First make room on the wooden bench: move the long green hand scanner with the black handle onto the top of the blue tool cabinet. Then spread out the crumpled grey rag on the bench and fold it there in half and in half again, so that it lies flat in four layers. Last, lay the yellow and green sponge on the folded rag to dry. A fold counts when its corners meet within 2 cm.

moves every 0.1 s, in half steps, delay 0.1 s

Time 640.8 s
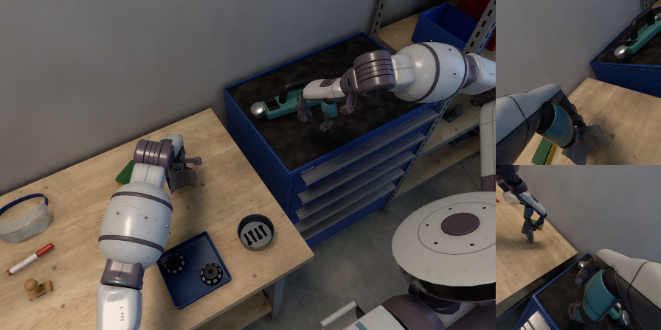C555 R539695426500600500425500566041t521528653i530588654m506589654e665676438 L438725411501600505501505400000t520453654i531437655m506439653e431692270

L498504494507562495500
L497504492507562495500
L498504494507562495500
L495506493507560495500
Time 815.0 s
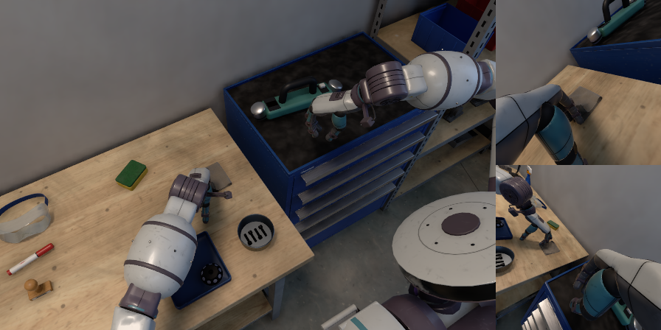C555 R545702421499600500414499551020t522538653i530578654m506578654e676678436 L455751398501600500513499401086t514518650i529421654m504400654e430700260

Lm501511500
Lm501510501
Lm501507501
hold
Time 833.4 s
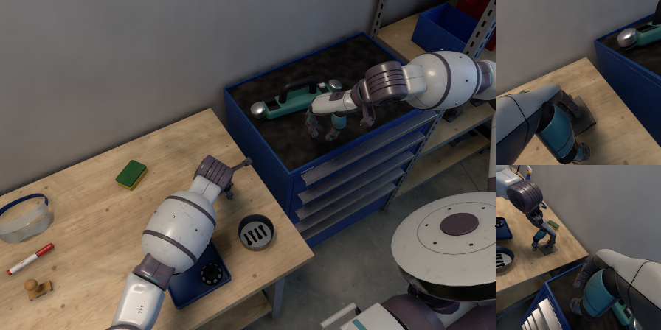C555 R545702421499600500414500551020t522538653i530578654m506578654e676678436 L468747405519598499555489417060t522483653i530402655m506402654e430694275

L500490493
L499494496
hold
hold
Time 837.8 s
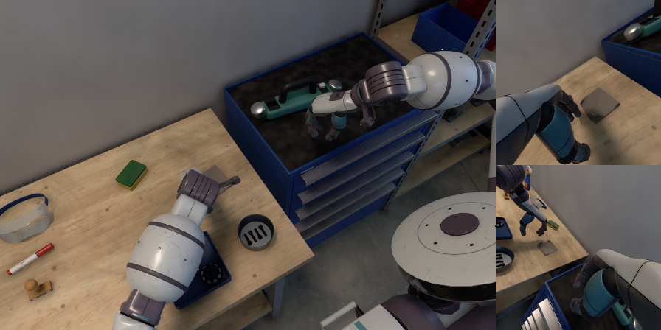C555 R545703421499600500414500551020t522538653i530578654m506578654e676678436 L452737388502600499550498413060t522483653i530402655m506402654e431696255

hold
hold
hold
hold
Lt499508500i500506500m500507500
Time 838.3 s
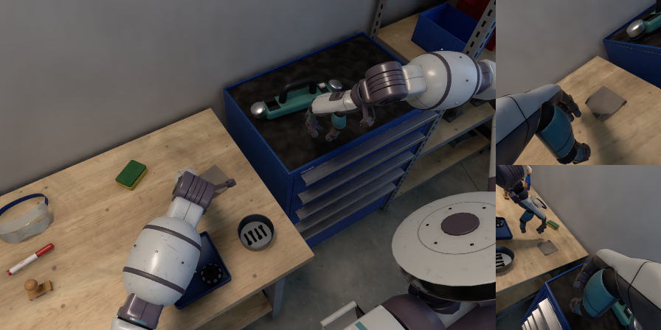C555 R545702421499600500414500551020t522538653i530578654m506578654e676678436 L450737388500600499549499413060t522483653i530402655m506402654e432696255

Lt497511502i500510501m499510501
Lt496515501m499510501
Lt497514500i500510500m500511500
Lt497518497i500511499m500509499
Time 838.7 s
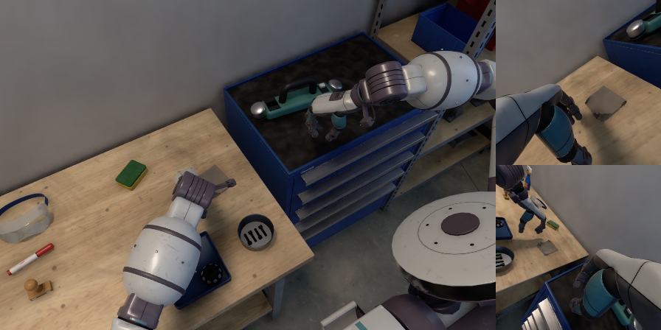C555 R545702421499600500414500551020t522538653i530578654m506578654e676678436 L450737388500600499549499413065t518498655i530413656m505413655e432696255

Lt497518496
Lt498515496
hold
hold
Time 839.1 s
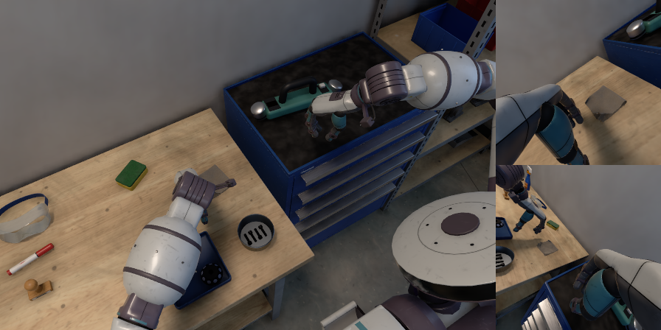C555 R545702421499600500414500551020t522538653i530578654m506578654e676678436 L450737388500600499549499413076t515516650i530421654m505419654e432696255

L507502520498492501500
L516504543496482505500
L523508564493474507500
L526510572494472509500e501462616
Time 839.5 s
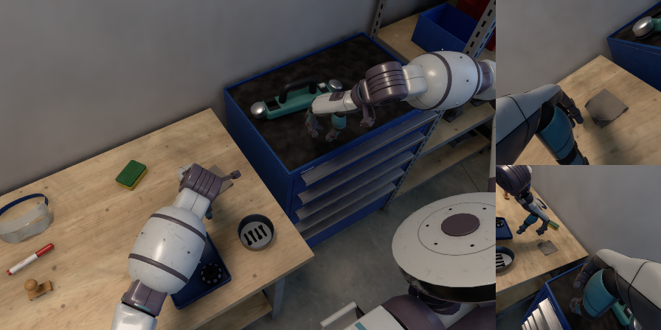C555 R545702421500600500414500551020t522538653i530578654m506578654e676678436 L452738396498600496559498419077t515518650i530421654m505419654e431693267

L524512562496476508500
L518514543497482507500
L511522526498490504500
L510530518
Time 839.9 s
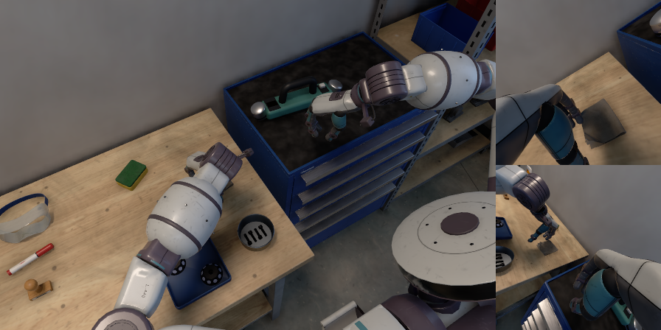C555 R545702421499600500414500551020t522538653i530578654m506578654e676678436 L456741406495600493570499428077t515518650i530421654m505419654e431689284

L508532511
L506528508
L505518504
hold
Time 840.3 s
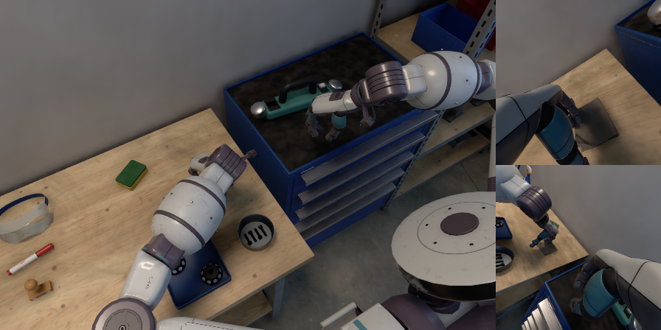C555 R545702421499600500414500551020t522538653i530578654m506578654e676678436 L457747408494600493570499429077t515518650i530421654m505419654e431691287

hold
hold
L500506500
L500512500
L500512500
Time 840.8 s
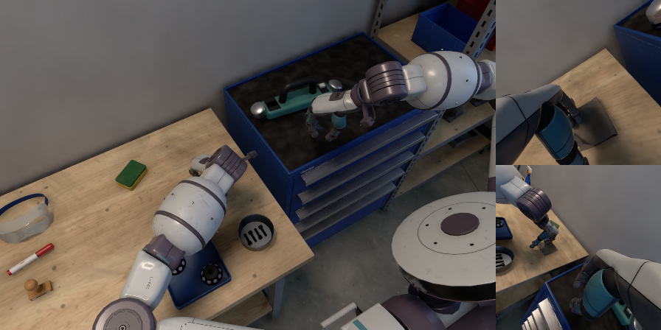C555 R545702421499600500414500551020t522538653i530578654m506578654e676678436 L458748408494600493570499428077t515518650i530421654m505419654e431691287

L500508500
L500504500
L500504500
hold
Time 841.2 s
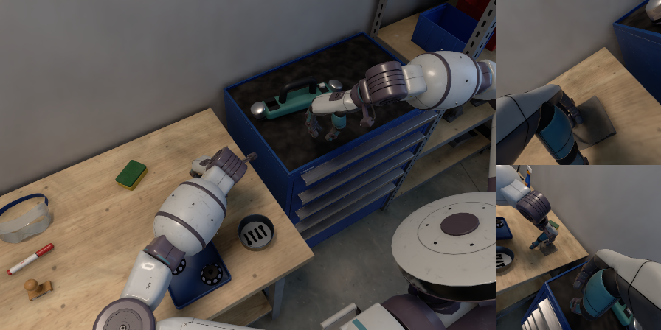C555 R545702421499600500414500551020t522538653i530578654m506578654e676678436 L458749408494600493570499428077t515518650i530421654m505419654e431692287

hold
hold
L500502500
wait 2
L500502500m500490500
Lm501489500
Lm501486502
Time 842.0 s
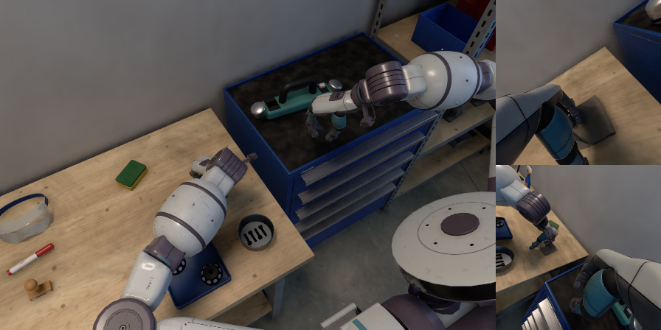C555 R545702421499600500414500551020t522538653i530578654m506578654e676678436 L458750408494600493570499428079t515518650i530422654m505415654e431692287

Lm501485502
Lm500485502
Lm500485501
Lm499486500
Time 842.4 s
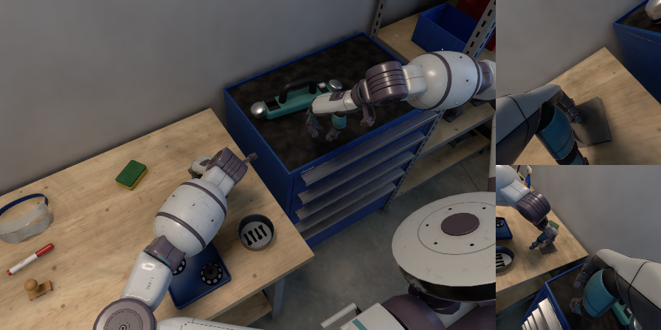C555 R545702421499600500414499551020t522538653i530578654m506578654e676678436 L458750408494600493570499428087t515518650i530421655m506400656e431692287

L498504501m499486499
Lm500487499
Lm500490499
hold
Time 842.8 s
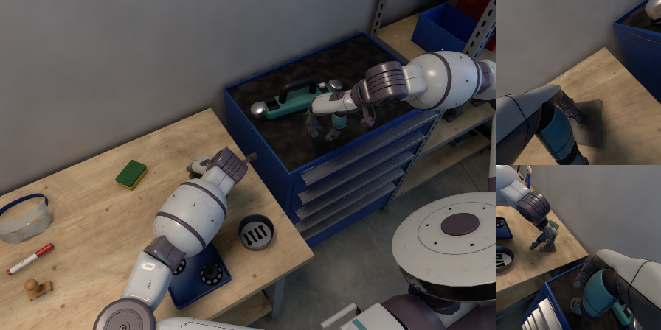C555 R545702421499600500414499551020t522538653i530578654m506578654e676678436 L457750408494600493570499428094t515518650i530421655m506385655e431692287

hold
hold
L500482500500504497500e501486492
L497462500500508497500e500484483
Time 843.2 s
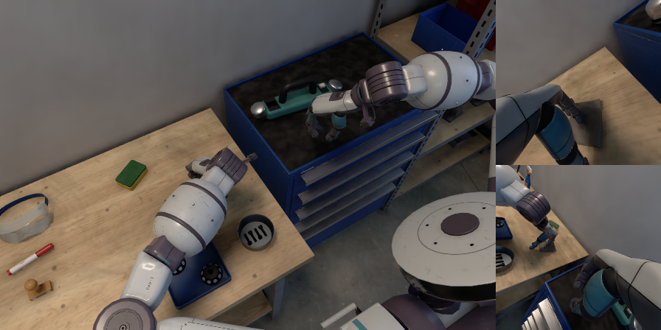C555 R545702421499600500414499551020t522538653i530578654m506578654e676678436 L458750408494600493570499428096t515518650i530421655m506381654e431691286

L493452497503510498500e501490480
L487454492502512496500e498496470
L468460479504516495500e498502448
L449472465504518495500e496512425
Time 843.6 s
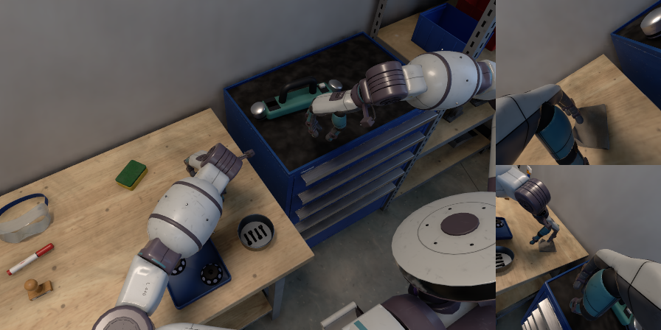C555 R545702421499600500414499551020t522538653i530578654m506578654e676678436 L456740406496600495563499422096t515518650i530421655m506381654e431690279

L436480454504518495500e497520416
L434484451504516495500e501522421
L445488460504514495500
L460492472502510496500
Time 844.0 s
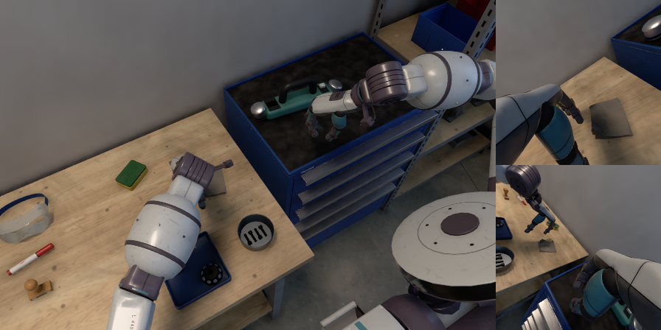C555 R545702421499600500414499551020t522538653i530578654m506578654e676678436 L442735397499600498552499415096t515518650i530421655m506381654e431694262

L478496486
L495500496500502500500
hold
L500500500
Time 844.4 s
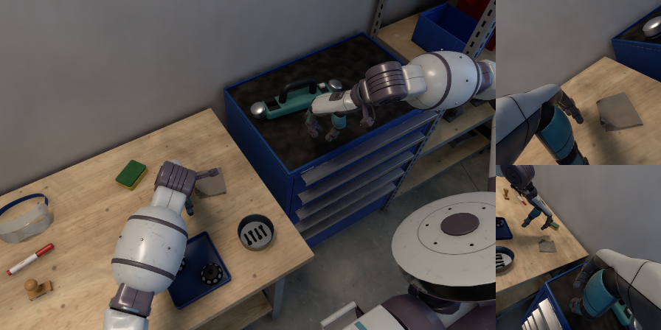C555 R545702421499600500414500551020t522538653i530578654m506578654e676678436 L439735395500600499549499413096t515518650i530421655m506381654e431695259

Lt503486503i500490500m500509500
Lt504480504m500516500
Lt505466506i500491500m500515500
Lt503471503i500496500m500514500
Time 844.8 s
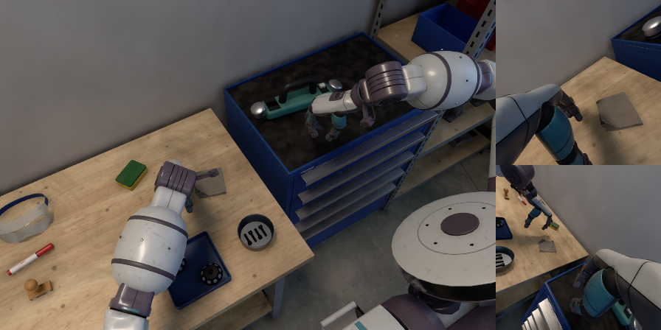C555 R545702421499600500414500551020t522538653i530578654m506578654e676678436 L439735394500600499549499413074t519498654i530412655m506394655e431695259

Lt503472501m500513500
Lt504471499m500512500
Lt504475498m500508500
Lm500504500
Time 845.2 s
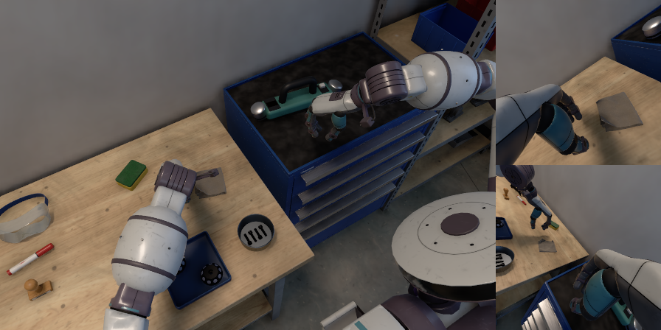C555 R545702421499600500414500551020t522538653i530578654m506578654e676678436 L439735394500600499549499413032t523462655i530410655m506408655e431695259

hold
hold
hold
L514504517505504497500
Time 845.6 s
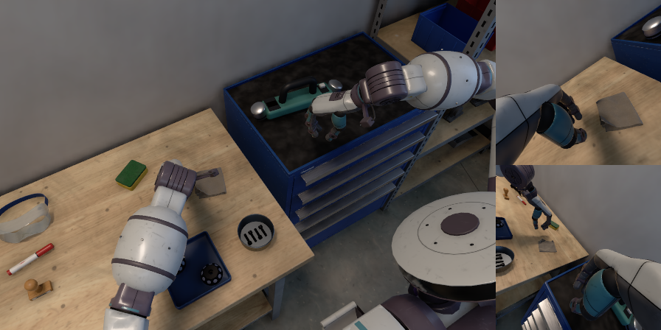C555 R545702421499600500414500551020t522538653i530578654m506578654e676678436 L439735394500600499549499413024t525454654i530410655m506410655e431695259

L530510535510508493500
L539516546511510492500
L541520547512510489500e498500521
L534522535510508493500
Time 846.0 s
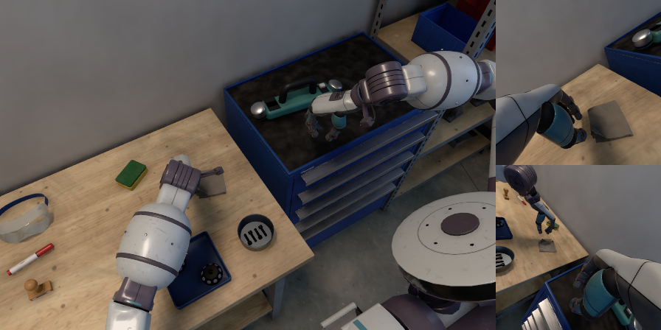C555 R545703421499600500414500551020t522538653i530578654m506578654e676678436 L447738404506600506543503410024t525454654i530410655m506410655e430696264

L525520522507504495500
L521524512503502498500
L517524510
L509516506
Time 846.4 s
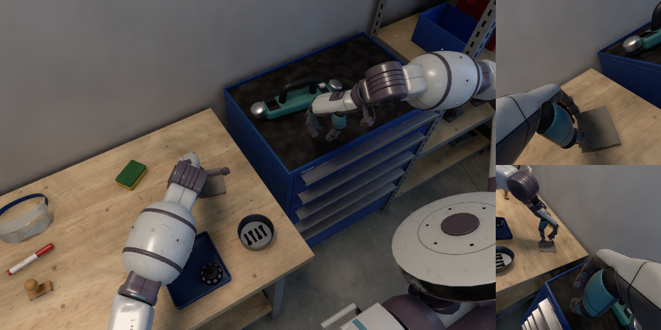C555 R545702421499600500414499551020t522538653i530578654m506578654e676678436 L451743407508599509541505409024t525454654i530410655m506410655e430697267

hold
hold
hold
L500500500
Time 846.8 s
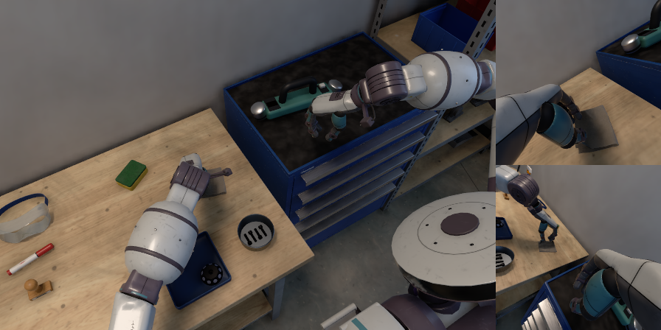C555 R545702421499600500414499551020t522538653i530578654m506578654e676678436 L452743408508599509541505409024t525454654i530410655m506410655e430697267

Li500506500m500506500
hold
hold
hold
hold
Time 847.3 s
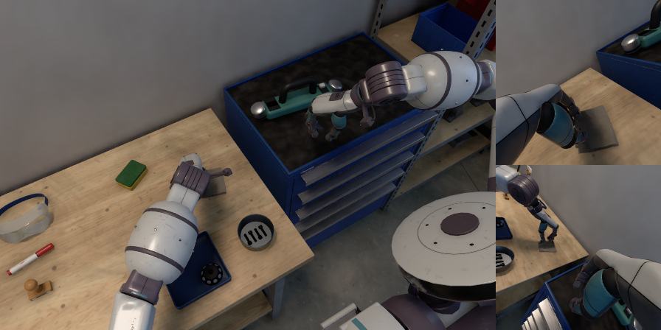C555 R545702421499600500414500551020t522538653i530578654m506578654e676678436 L452743408508599509541505409018t525454654i530416655m506416655e430697267

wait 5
L497506495502502499500
L495512489502506499500
L492516486503508500500
L492516486504506499500
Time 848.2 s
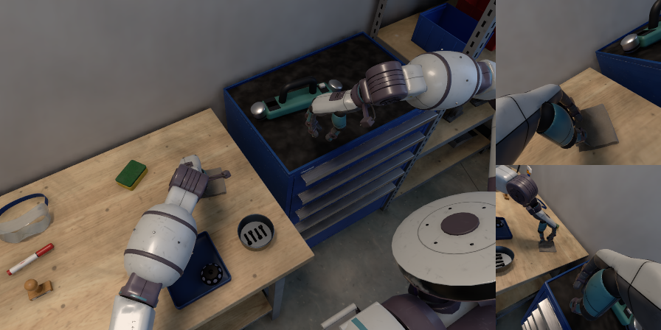C555 R545702421499600500414500551020t522538653i530578654m506578654e676678436 L451745406508599509539505408018t525454654i530416655m506416655e430699264

L496514488503504498500
L498514490
L497514492500502500500
L498514494
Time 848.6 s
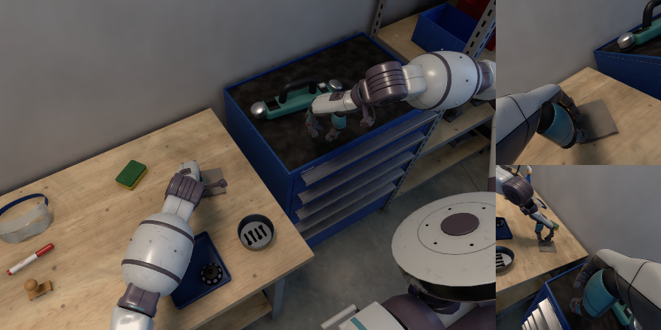C555 R545702421499600500414499551020t522538653i530578654m506578654e676678436 L450748404509599511536507407018t525454654i530416655m506416655e430701260

L498510497
L499504498
hold
hold
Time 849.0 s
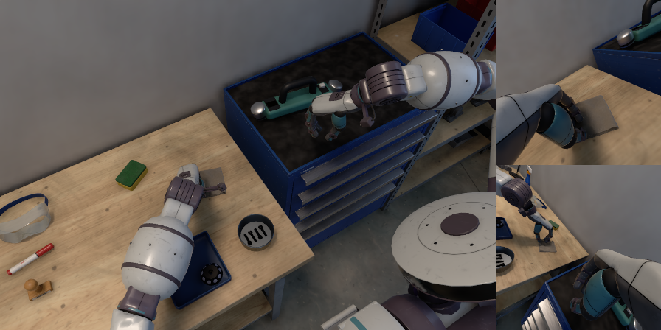C555 R545702421499600500414500551020t522538653i530578654m506578654e676678436 L450750403509599511536507407018t525454654i530416655m506416655e430701260

L503500500
L503502500
L503504500
L501506502
L500508500
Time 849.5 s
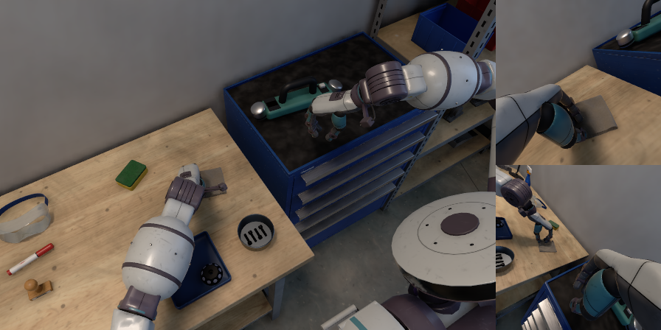C555 R545702421499600500414500551020t522538653i530578654m506578654e676678436 L450750403509599511536507407017t525454654i530416655m506416654e430701260

L500508500
hold
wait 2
Lm500509501
hold
